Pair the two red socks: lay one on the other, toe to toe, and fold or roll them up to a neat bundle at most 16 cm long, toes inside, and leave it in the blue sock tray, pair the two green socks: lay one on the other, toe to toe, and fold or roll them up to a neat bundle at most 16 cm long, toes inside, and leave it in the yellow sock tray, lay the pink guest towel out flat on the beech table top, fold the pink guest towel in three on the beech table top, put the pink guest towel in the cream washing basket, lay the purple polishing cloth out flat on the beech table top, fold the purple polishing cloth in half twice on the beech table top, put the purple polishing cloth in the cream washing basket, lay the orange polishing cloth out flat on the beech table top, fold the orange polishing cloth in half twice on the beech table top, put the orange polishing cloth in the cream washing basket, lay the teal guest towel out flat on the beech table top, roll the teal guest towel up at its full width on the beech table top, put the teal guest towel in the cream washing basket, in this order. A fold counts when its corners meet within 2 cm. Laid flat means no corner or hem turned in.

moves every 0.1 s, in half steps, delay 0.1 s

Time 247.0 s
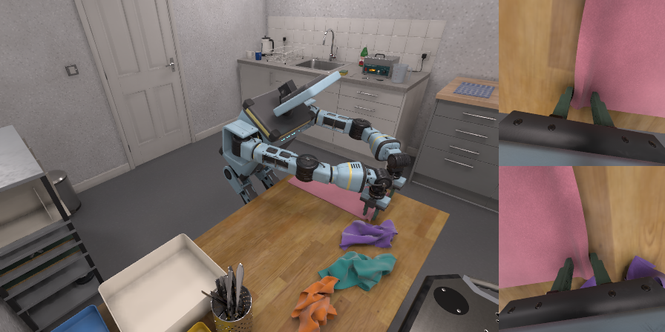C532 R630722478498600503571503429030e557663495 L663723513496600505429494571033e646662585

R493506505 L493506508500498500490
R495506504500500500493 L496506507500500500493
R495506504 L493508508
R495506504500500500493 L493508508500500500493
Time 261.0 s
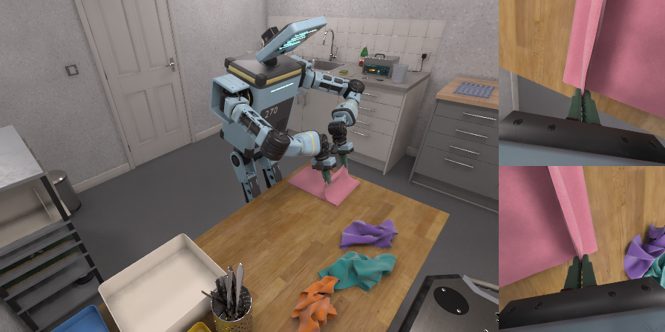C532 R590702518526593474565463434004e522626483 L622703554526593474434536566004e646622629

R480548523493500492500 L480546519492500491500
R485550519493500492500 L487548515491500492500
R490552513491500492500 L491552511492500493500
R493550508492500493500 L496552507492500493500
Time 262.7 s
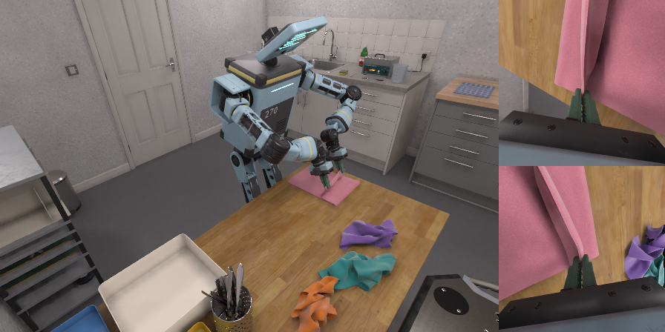C532 R591709517533588467562453437004e522631485 L621713555533588467437547562004e643631630

R488552514498500499500 L488534514
R491534508 L492522509
L497508505500500500500
hold
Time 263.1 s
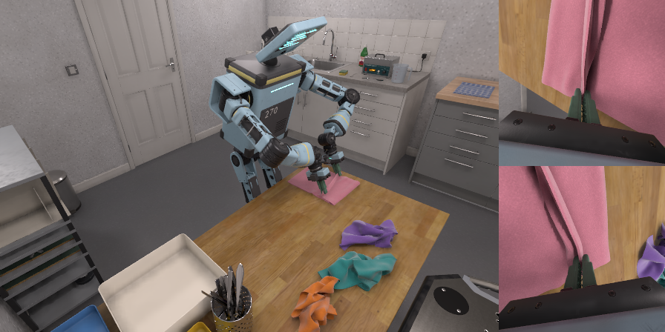C532 R589718520533588466562453437004e521638488 L619719557533588467437547562004e641635630

L500500500
R500500500 L501498498
R502488497502500501500 L505486496502500501500
R508472491502500504500e504474489 L509468489
R519454479504500505500 L519452479504500505500
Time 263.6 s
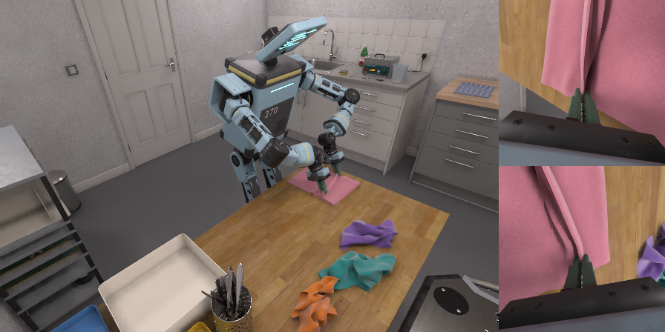C532 R589718520533588467562453437004e521637488 L619719557533588467437547562004e642635630

R529446470506500506500 L526444471506500506500
R535442463506500506500 L537440464506500506500e514450483
R542438460506500506500 L543440458508500507500
R544440461506500506500 L550442453508500507500
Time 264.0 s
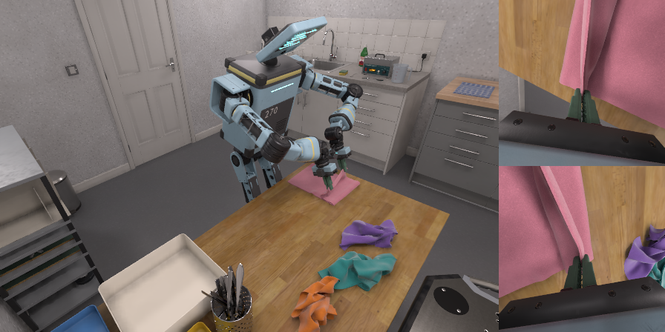C532 R594707514529591471564458435004e522629485 L624707551530591470436542564004e645626628

R540448463508500507500 L553448448508500507500
R539458465508500507500 L555456444505500507500
R541464461508500507500 L558464443505500507500
R547478455505500507500e524480514 L560478444508500507500
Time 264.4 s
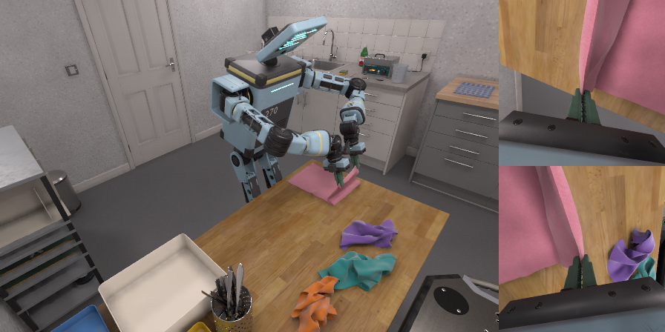C532 R603695505525594475566465433004e525622484 L635696540525594475434535566004e646618622

R553490448506500506500 L558490443508500507500
R551506448508500507500 L554504446506500506500
R546516453508500507500 L551516451506500506500e480506447
R539520460 L542522460
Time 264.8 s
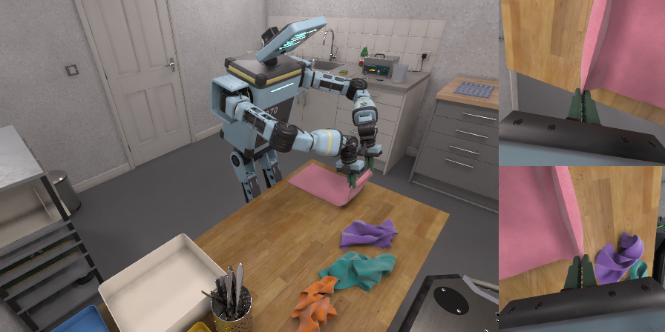C532 R612692496521596479567470432004e531620488 L646693530520596479432529568004e643617612

R529520470 L530520471
R508514491 L507512492
R489502512 L488500514
R469494530498500499500 L468494532
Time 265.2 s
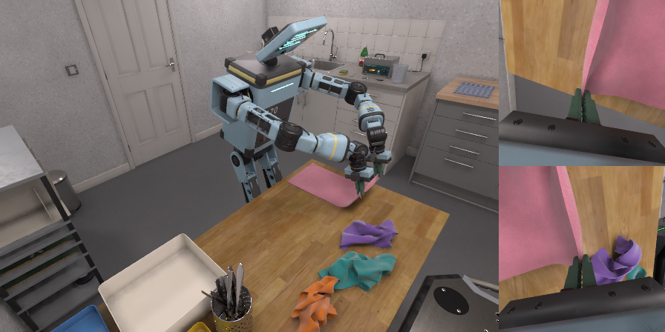C532 R620697489519597482568474431004e536623494 L654697522519596481432526568004e640619605

R455494546498500499500 L455498546498500499500
R446498554497500498500e467490465 L448502553495500497500
R445506556496500495500 L445508556494500494500e517496547
R448524553494500494500 L446524554496500495500
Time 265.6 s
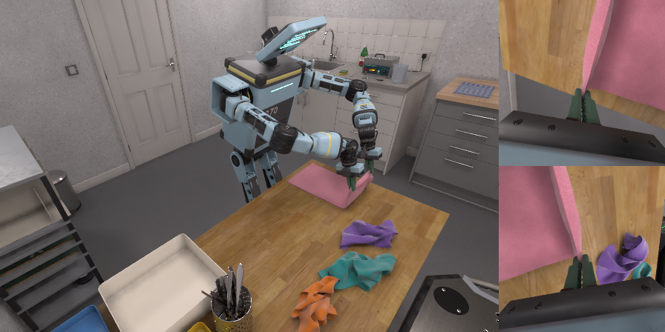C532 R611696497521596479567471432004e529621487 L645697531521596479432529567004e644618614

R451540548494500494500 L450538547494500494500
R452552546492500493500 L452550546492500493500
R455554546491500492500 L454552543492500491500
R459552543491500492500 L458552540493500492500
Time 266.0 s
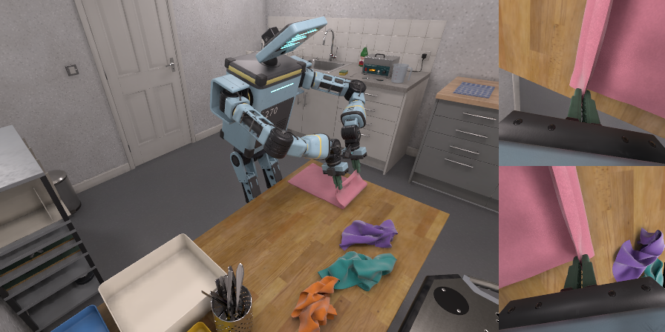C532 R600703508526593475566464434004e524626485 L634704542525593474434536566004e645622622

R463550541492500493500e494532510 L459548539492500493500
R467542534493500492500 L464542535492500493500
R471532530493500492500 L471534530492500493500
R475524523494500494500 L477524524494500494500
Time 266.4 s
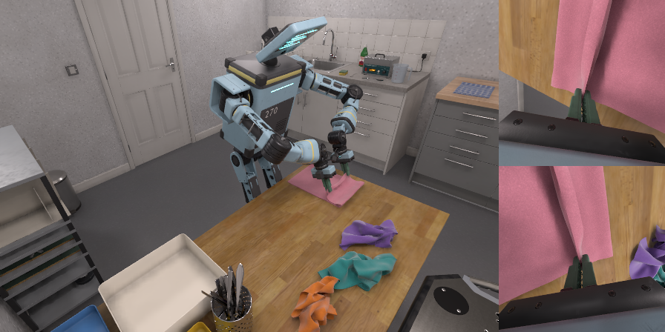C532 R592714517531590469563457436004e523633487 L626714550530590470436543564004e643630627

R483516518 L481514517496500495500
R492508509 L491508508
R496502502498500499500 L496502502498500499500
L500500500
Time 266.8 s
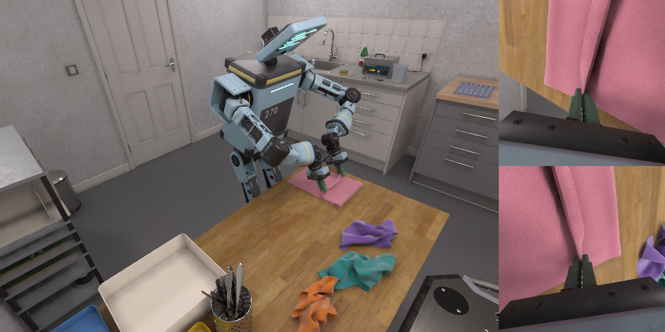C532 R588717521533589467562454437004e522636488 L622718554533588467437547562004e642634629

R500500500
L500502500
R494502503 L495504504
R487506506 L491504508e499500497
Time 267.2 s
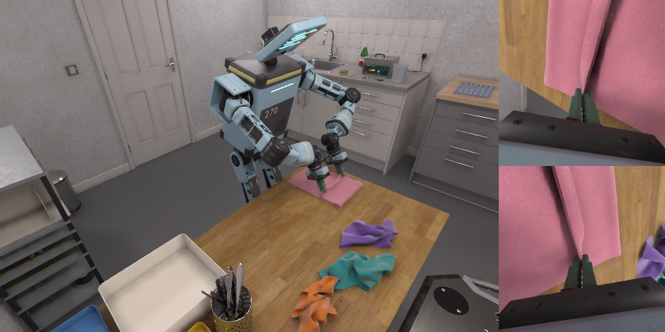C532 R588717521533588467562453437004e522637488 L622718554533588467437547562004e642634629

R485508510 L490504510
R490506510500500500514 L493504508500500500515
R493504505504500505505 L496504507505500503505
R495502504508500509508 L495502504509500508504
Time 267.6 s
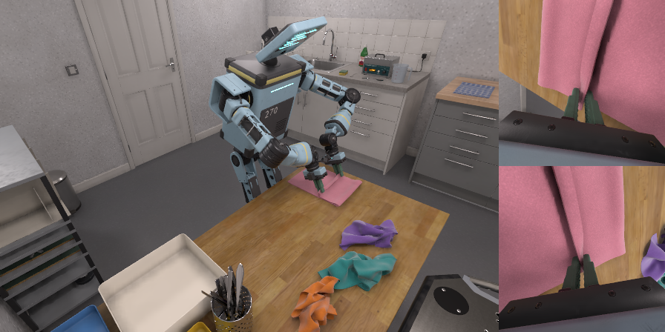C532 R585719523533589467562454437015e521638488 L620719556533589467437546562018e642634629

R496500502510500510500 L496500502510500510497
R496500502510500510516e503488495 L496502502512500511511
R496500502510500510500 L498500503512500511500
R494502506512500511500 L494500506512500511500
